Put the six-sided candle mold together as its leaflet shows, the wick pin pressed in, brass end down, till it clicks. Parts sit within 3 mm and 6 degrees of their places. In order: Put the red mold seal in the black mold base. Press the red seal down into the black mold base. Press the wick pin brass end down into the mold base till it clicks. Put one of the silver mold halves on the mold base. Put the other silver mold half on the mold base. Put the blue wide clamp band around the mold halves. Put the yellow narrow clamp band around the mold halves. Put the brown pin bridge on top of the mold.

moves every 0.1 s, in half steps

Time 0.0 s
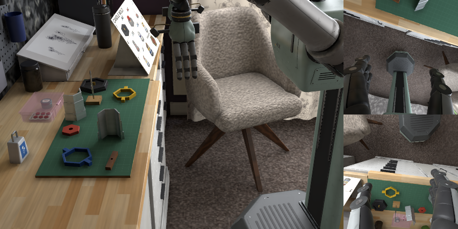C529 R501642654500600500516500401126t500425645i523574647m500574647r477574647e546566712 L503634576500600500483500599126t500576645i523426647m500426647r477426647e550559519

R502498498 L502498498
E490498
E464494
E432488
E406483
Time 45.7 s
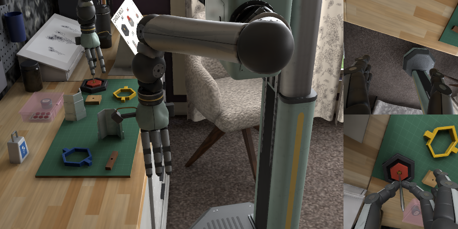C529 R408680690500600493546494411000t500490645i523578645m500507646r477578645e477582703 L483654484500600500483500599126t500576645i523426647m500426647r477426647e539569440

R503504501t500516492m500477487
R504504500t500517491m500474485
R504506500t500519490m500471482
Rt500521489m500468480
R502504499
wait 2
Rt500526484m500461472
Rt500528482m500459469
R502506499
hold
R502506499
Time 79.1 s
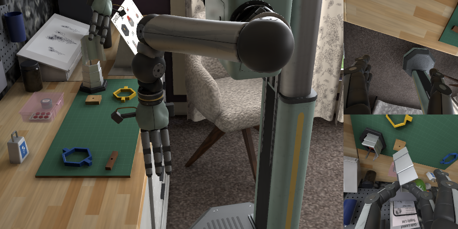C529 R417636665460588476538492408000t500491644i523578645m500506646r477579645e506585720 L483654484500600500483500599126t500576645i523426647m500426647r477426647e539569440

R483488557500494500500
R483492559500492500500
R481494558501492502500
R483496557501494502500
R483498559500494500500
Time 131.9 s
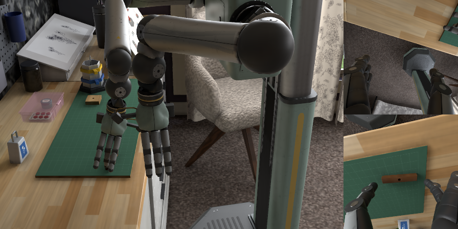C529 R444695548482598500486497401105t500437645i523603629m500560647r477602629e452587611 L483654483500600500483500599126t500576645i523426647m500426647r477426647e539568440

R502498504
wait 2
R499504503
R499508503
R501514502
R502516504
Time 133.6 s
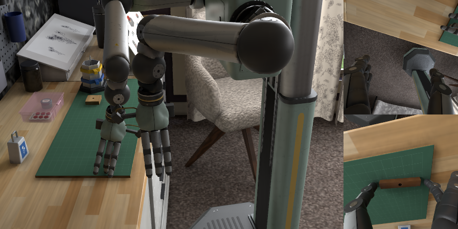C529 R444701548483599501485498401106t500437645i523603629m500560647r477602629e452591610 L483654483500600500483500599126t500576645i523426647m500426647r477426647e539568440

Rt500505500m500497500
R503500501t500508501m500494500
Rt500511501m500491500
Rt500503501m500497501
Rt500508501i500497502m500491501r500496503
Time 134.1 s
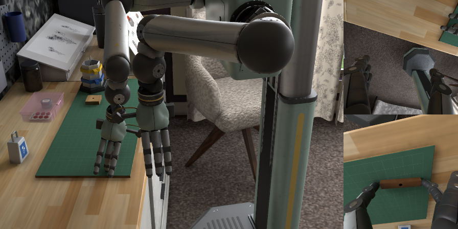C529 R444701548483598501485498401095t500441645i523603629m500554647r477602629e452591610 L483654484500600500483500599126t500576645i523426647m500426647r477426647e539568440

Rt500513501i500494505m500484500r500494505
Rt500516501i500494505m500480500r500494505
Rt500517500i500494505m500482498r500494505
Rt500518500i500494505m500481499r500494505
Ri500493505m500481498r500493505
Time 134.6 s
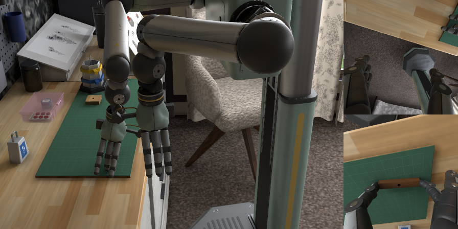C529 R444701548483599501485498401087t500444645i523596635m500548647r477595635e452591610 L483654484500600500483500599126t500576645i523426647m500426647r477426647e539569440

Ri500493505r500493504
Rt500515500m500482499r500494504
Rt500511500i500494504m500487499r500493504
R503498501t500508500m500492500r500493504
R503494501i500498501r500495502
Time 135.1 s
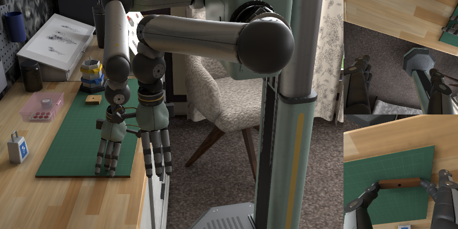C529 R444701548483599501485498401087t500445645i523586642m500550647r477584642e452591610 L483654483500600500483500599126t500576645i523426647m500426647r477426647e539569440

R501490502t500507500m500492500r500497501
R501486502t500507501m500488500r500497501
R501484502t500509501i500499500m500485500r500497501
R501484502t500511500i500498501m500481499
R501488502t500514500i500497501m500478499r500498501
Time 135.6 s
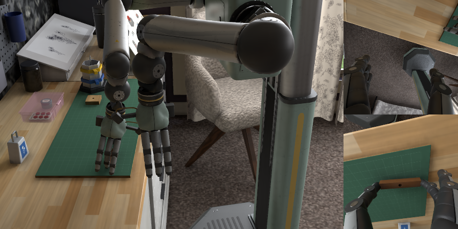C529 R444698548483598500485498401087t500446645i523585642m500551647r477579644e452589611 L483654483500600500483500599126t500576645i523426647m500426647r477426647e539568440

R501490502i500496502m500477498
R501492502m500477499
Ri500496502
R503498501
hold
hold
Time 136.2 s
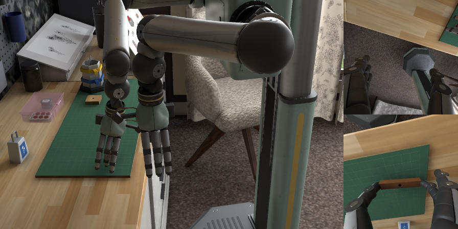C529 R444696548483598500485498401086t500446645i523579645m500550647r477578645e452588611 L483654483500600500483500599126t500576645i523426647m500426647r477426647e539568440

R502484504
R502468504
R502450504
R499442509
R494446528500496500500e497458529
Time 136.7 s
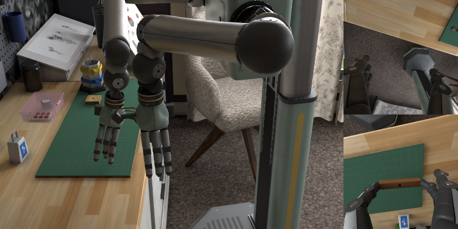C529 R444687549483598500486497401086t500446645i523579645m500550647r477578645e452583614 L483654483500600500483500599126t500576645i523426647m500426647r477426647e539568440

R488458548500492500500
R483468563500490500500
R482476572500490500500
R482480572500490500500
R482480572500490500500
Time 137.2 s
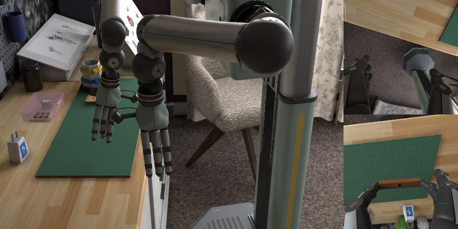C529 R439679565482598498494497400086t500446645i523579645m500550647r477578645e450575632 L483654484500600500483500599126t500576645i523426647m500426647r477426647e539569440

R483480570501490502500e503478566
R484482572503490501500
R482480572502490499500
R482480572500490500500
R482480572500490500500
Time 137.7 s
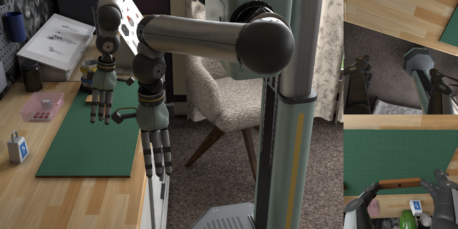C529 R434674584482598497504498400086t500446645i523579645m500550647r477578645e452570652 L483654483500600500483500599126t500576645i523426647m500426647r477426647e539569440

R484482572500490500500e519486572
R483482570500490500500e522486569
R482480570500490500500e525488565
R482480570500490500500
R482480572501490502500
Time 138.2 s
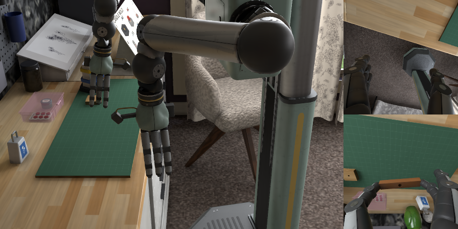C529 R429669603482598495514497401086t500446645i523579645m500550647r477578645e458567672 L483654484500600500483500599126t500576645i523426647m500426647r477426647e539569440

R483480574501490502500
R484480572502490499500
R483480570502490499500
R483480570500490500500
R483480570500490500500e538498549
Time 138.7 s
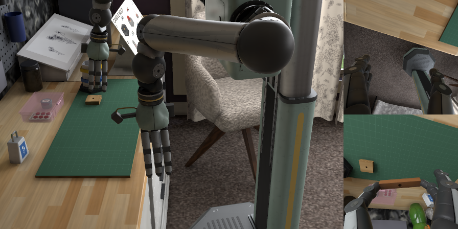C529 R424664622483598493524498403086t500446645i523579645m500550647r477578645e468567689 L483654484500600500483500599126t500576645i523426647m500426647r477426647e539569440

R484480572501490502500e538498545
R483480570501490502500e535504542
R483480570500490500500e533506538
R483482570500490500500e531508533
R483482570501490502500e529508527
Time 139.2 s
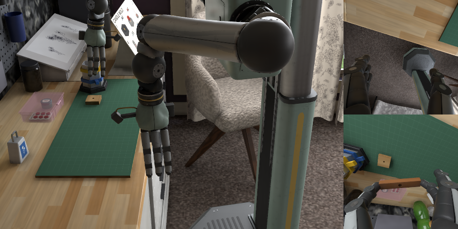C529 R419659641483598491534497406086t500446645i523579645m500550647r477578645e479568701 L483654484500600500483500599126t500576645i523426647m500426647r477426647e539569440

R484486572503492501500e529506527
R484490572502492499500
R484494572500494500500
R485498573500496500500
R487498573500496500500
